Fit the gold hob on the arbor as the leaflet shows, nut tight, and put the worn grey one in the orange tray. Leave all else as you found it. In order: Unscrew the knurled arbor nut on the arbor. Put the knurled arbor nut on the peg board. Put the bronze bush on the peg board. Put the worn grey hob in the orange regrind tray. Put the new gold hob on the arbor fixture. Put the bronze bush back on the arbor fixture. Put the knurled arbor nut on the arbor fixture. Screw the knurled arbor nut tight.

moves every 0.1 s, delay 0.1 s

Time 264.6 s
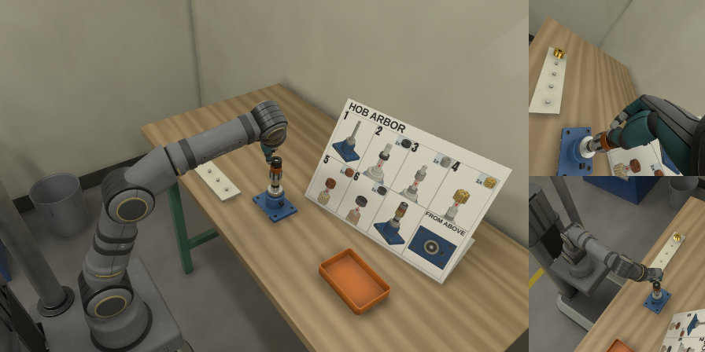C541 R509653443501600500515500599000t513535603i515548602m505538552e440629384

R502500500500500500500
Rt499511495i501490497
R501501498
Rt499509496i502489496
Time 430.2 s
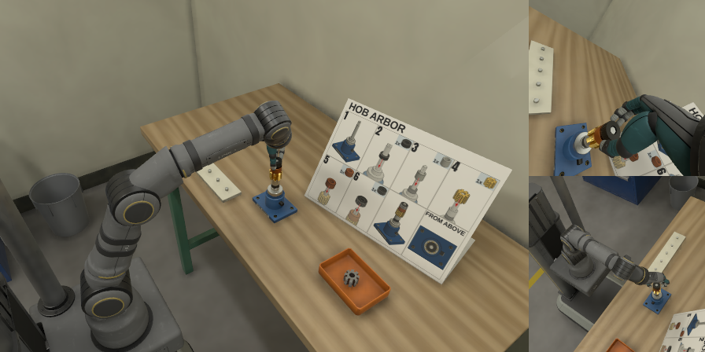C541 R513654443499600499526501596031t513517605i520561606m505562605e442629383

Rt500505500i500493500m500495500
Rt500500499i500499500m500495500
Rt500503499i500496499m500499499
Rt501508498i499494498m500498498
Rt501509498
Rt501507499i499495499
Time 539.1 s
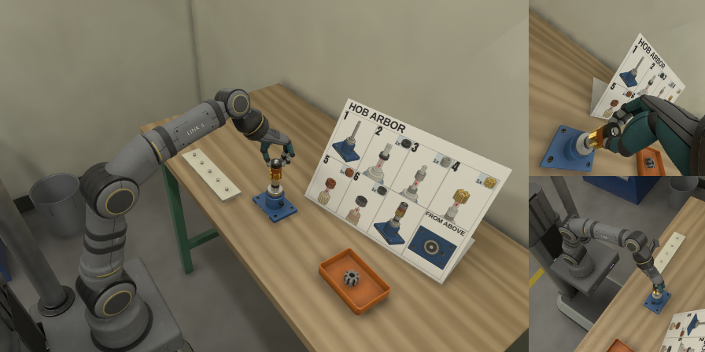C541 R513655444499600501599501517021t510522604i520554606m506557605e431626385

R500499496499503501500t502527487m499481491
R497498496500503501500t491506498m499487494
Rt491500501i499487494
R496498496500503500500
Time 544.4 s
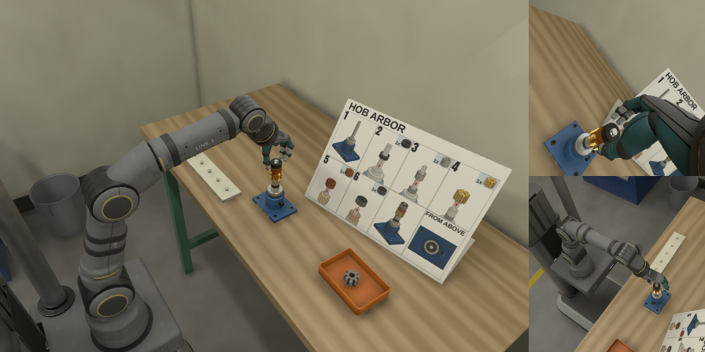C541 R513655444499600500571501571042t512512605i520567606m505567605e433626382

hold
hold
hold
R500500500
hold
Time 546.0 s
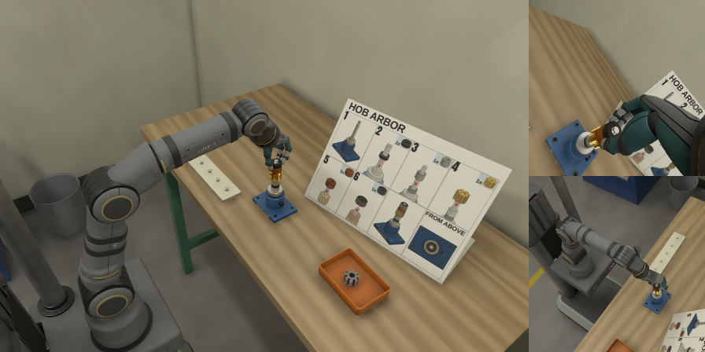C541 R513656444499600500567501574025t513519605i521557606m505558606e433626381

Rt501515497i499495498m500496498
Rt502523494i498492497m500492497
Rt503525493i498490497m500491497
Rm500490496
Rt503523492i499489497
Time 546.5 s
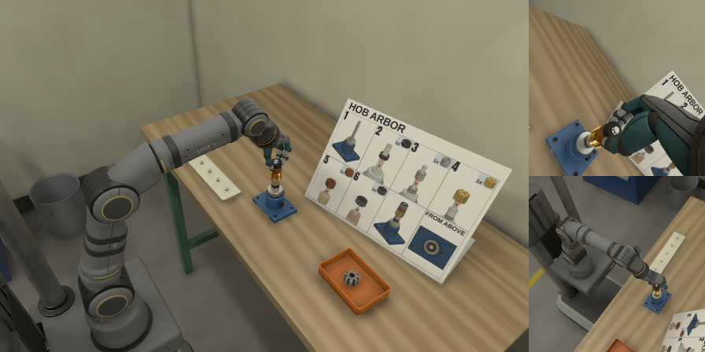C541 R513656443499600499567501574022t512522605i521555605m505557605e433626381

hold
R501499500500501500500
R501499500500503500500
R501499500500505500500
R502499500500506500500
R502499500500506500500
R502499500500506500500
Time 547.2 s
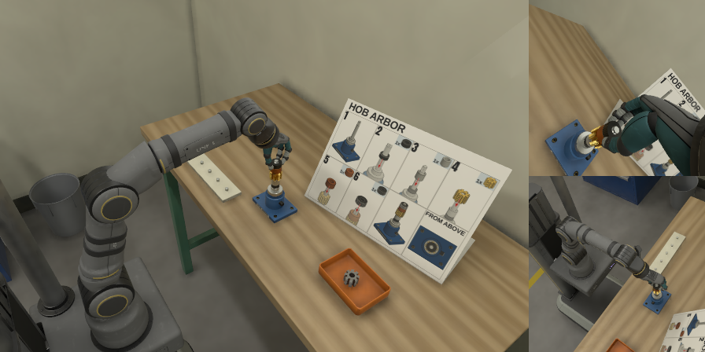C541 R513656443499600499570501571022t512522605i521555605m506557605e433626381

hold
hold
hold
hold
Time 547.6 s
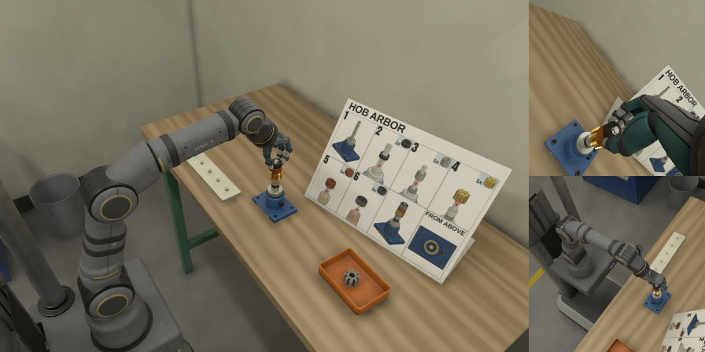C541 R513656444499600499574501567022t511521604i521555605m506557605e432626381

R502499499500503500500
R502499499500505500500t506523492
R502499499500506500500
R502499499500506500500
R502499499500506500500
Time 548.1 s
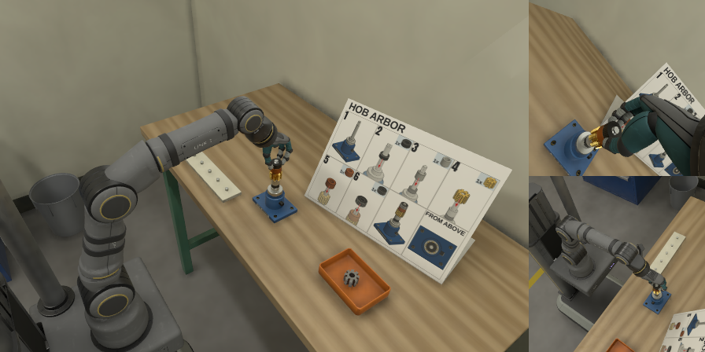C541 R513656443498600499577502564022t511521604i521555605m506557605e432626381

R502499500500506500500
R502499500500505500500
Rt508523492i497490497
R502499499
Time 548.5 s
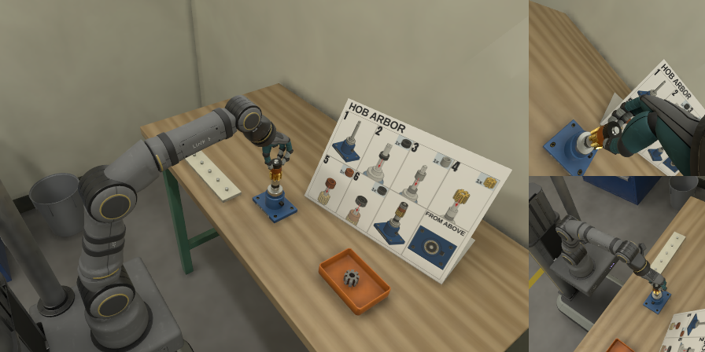C541 R513656444498600500580502560022t510521604i521554605m506557605e432626382

hold
hold
hold
R502499499500503500500
R502499499500505500500
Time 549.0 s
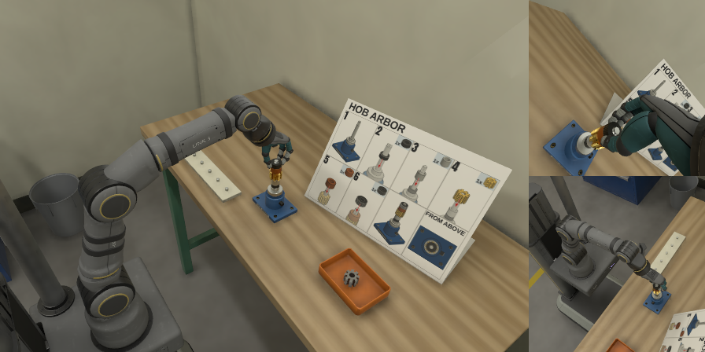C541 R513656444498600500581502559021t515522604i521554605m506557605e431626382

R503499499500506500500
R503499498500506499500
R503499498500506499500
R503499498500507500500
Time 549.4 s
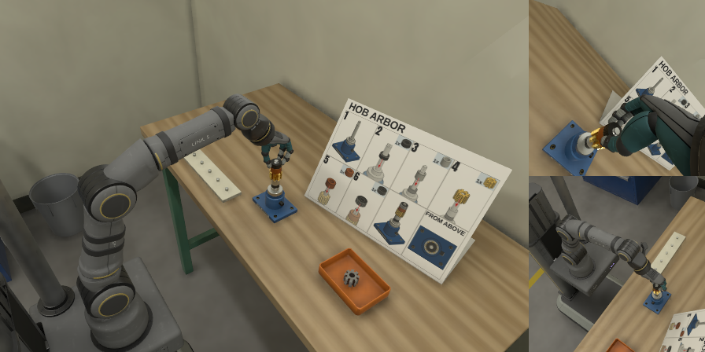C541 R513656444498600500584502554021t514522604i521554605m506557605e431626382

R503499498500505500500
Rt503522493i498492497
hold
hold
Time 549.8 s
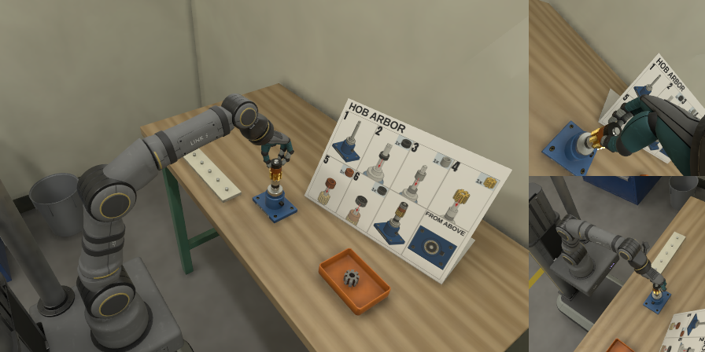C541 R513656444498600500586501551021t515522604i520554605m506557605e431626382

R501500499500500500500
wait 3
R501500499
Rt501522493m499489496
hold
hold
Rt501515495i499494498m500492497
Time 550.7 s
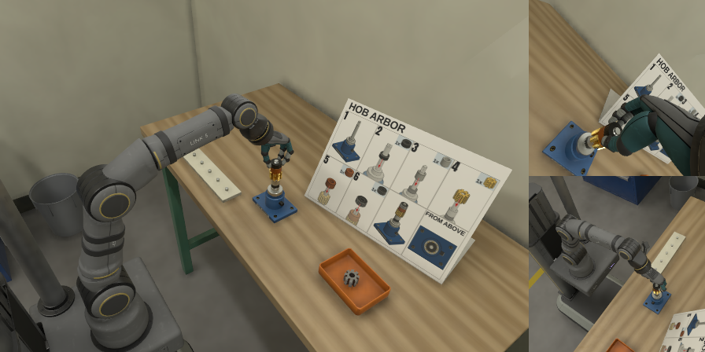C541 R513656444498600500586501551021t514522604i521554605m505558605e431626382

Rt501505499i500498499m500498499
Rt500499500i500501500m500501500
Rt500499500i500501500m500501500
Rt500498500i500502500m500502500
Rt500498500i500502500m500502500
R501500500t500494500i499507500m500506500
Rt500493500i499509500m500506500
Rt499495500m500504500
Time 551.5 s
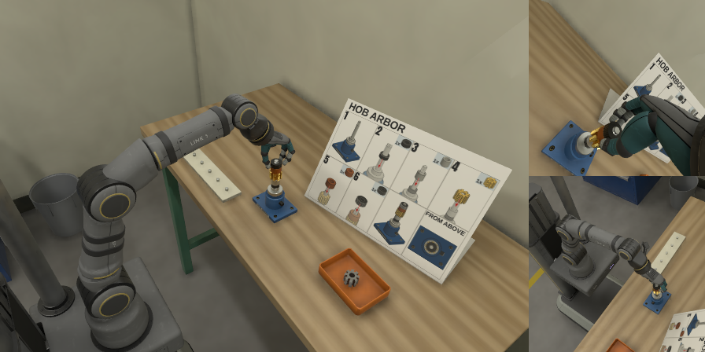C541 R513656444498600500586501550032t514517605i520560605m505563605e431626382

Ri500503500
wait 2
R501500499500499500500
R501499498500497500500
R502499497500493500500
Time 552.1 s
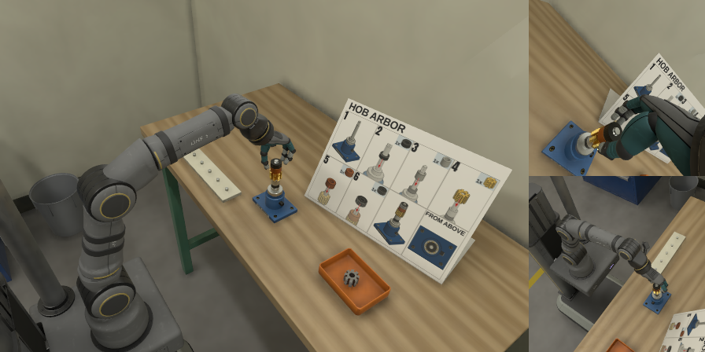C541 R513656444498600500586501551039t513513605i520565605m505565605e431626382

R502499498500488500500
R502499499500484500500
R502499499500482500500
R502499499500481500500
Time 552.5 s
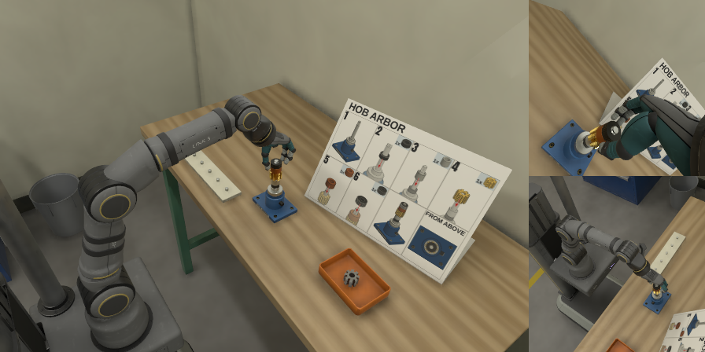C541 R514655443499600500580501560039t513513605i520565605m505565605e432626382

R502499499501484500500
R501500499501487500500
hold
hold
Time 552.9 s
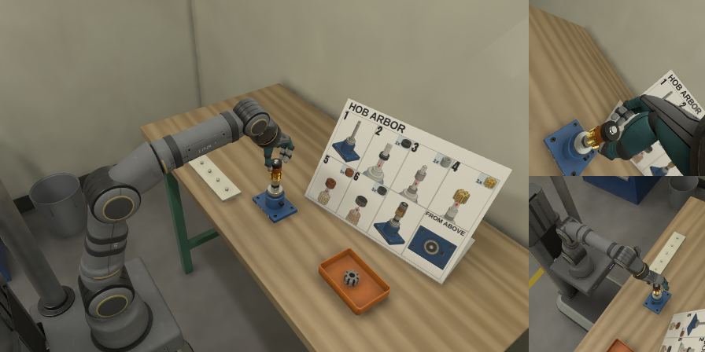C541 R514655443499600500567501575039t513513605i520565605m505565605e433626381

R501500500
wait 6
Rt500504500i500497500m500497500
R500499500t500506500i500496500m500495500
Ri500496500
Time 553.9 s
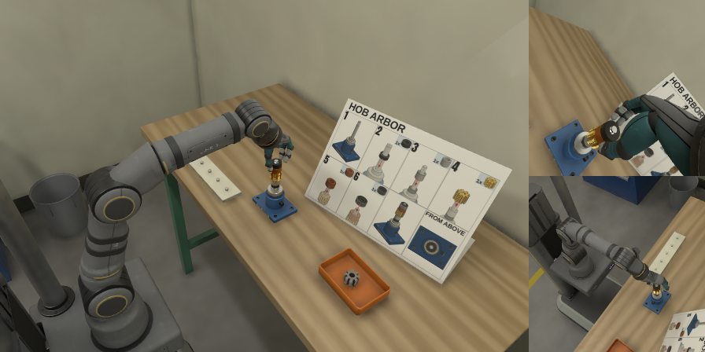C541 R514655443499600500565501576038t513514605i520564605m505565605e434626381

Rt500505500i500496500m500495500
Rt500505500i500496500m500495500
Rt500499500i500496500m500495500
Rt500499500i500496500m500495500
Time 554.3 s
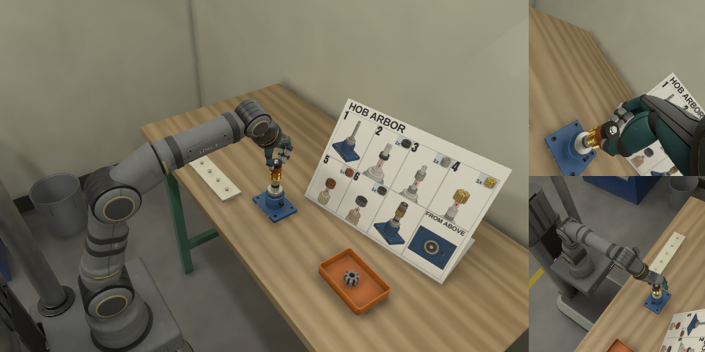C541 R514655443499600500565501576027t513519605i520559605m505559605e434626381

Ri500496500m500495500
R500500500t500508499i499498500m500497499
Rt502520495i499494498m500493497
Rt503529490i498488496m500489494
Rt503530489i498487496m500487494
